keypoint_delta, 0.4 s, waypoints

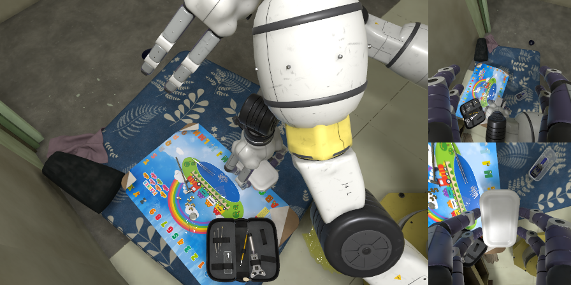R 53 986 415, -1 100 0, 80 1 60, 91, tips 29 -58 234, 29 59 234, -29 58 234, -29 -58 234. L -99 480 513, -51 82 26, 47 1 88, 202, tips 29 117 235, 29 -117 235, -29 -117 235, -29 117 235. Camera 1454, -8 88 46, 100 9 0

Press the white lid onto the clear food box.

R534521642503500529501499473t500529493i500458490m500458490r500541490 L500499500500501500500501500
